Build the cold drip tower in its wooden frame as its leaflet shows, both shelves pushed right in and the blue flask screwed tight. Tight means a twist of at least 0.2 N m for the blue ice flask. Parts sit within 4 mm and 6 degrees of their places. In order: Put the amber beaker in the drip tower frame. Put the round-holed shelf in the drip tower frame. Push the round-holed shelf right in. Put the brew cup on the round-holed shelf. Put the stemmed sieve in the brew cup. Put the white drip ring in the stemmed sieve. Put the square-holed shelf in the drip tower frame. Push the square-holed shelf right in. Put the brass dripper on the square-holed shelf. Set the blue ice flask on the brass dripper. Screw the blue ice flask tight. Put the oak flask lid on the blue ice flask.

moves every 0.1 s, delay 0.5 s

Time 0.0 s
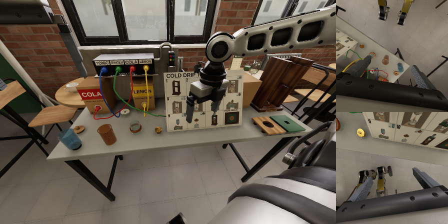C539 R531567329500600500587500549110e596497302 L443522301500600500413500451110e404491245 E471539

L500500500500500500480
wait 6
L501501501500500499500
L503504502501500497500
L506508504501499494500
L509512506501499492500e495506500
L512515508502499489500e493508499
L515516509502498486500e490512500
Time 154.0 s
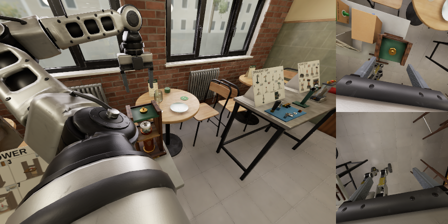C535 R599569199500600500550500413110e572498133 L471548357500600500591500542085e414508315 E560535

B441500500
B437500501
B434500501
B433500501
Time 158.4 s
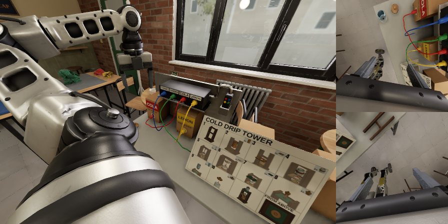C535 R599569199500600500550500413110e573498134 L471548357500600501591500542085e415508315 E560535

hold
L497505502
L493511505
L488520510
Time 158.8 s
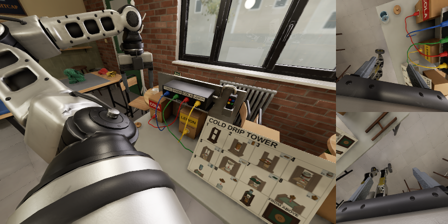C535 R599569199500600500550500413110e573498134 L471548357500600501591500542085e415508315 E560535

L483529514
L476538518500501500500
L470544521
L469545522
L471545523500501500500
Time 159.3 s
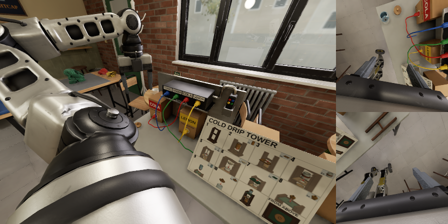C535 R599569199500600500550500413110e573498134 L470550358500600500591500542085e414508314 E560535

L472546524
L470546524
L470546523501501500500
L471545522
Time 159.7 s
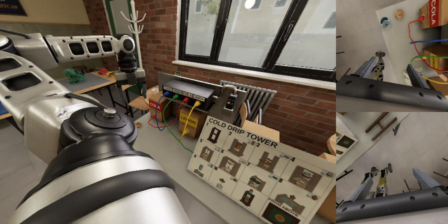C535 R599569199500600500550500413110e573498134 L458569367500600500591500542085e411513312 E560535

L473545521
L477544519
L485541513501501501500
L493535508
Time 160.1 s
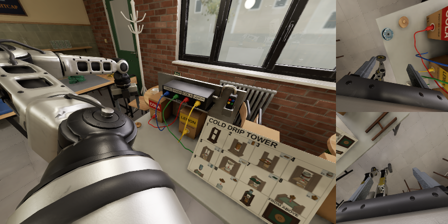C535 R599569199500600500550500413110e573498134 L445589377500600499591500541085e412518317 E560535

L498525504
L499516501
L500508499
hold
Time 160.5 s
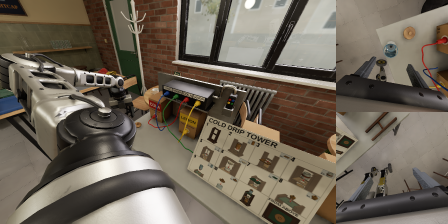C535 R599569199500600500550500413110e573498134 L435607385500600499592500540085e415523322 E560535

L500500500
hold
hold
hold
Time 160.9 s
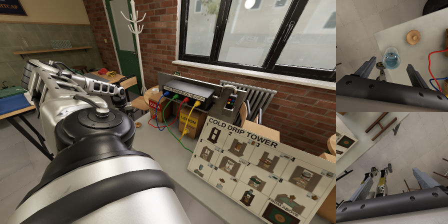C535 R599569199500600500550500413110e573498134 L433619387500600500592500539085e418527327 E560535

L501506499
L501513497
L501518497
L501519497
L501515498
L501509500
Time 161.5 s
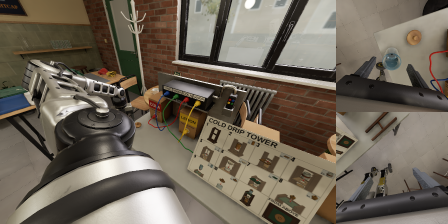C535 R599569199500600500550500413110e573498134 L432619387500600500592500539085e418527327 E560535

L500504500
hold
hold
L500500500500500499460
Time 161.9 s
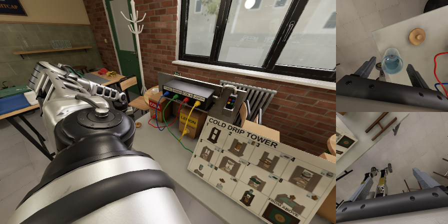C535 R599569199500600500550500413110e573498134 L433627385500600500592500539085e420529329 E560535

L500500500500500499460
L500500501500499500460
L500500500500500500490
L500500500500500500490
